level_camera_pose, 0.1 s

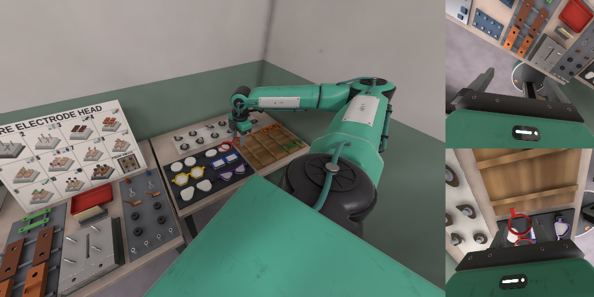R 73 513 562, 1 100 0, 49 -1 -87, 52. L -484 291 6, 0 100 0, 65 0 76, 110. Base. Head -49 45. Camera 582, 0 71 70, 100 0 0
R518628391501600500549499413052 L379573252500600500565500576110 B500500500 E500500

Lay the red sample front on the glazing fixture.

R505628385501600500549499413042
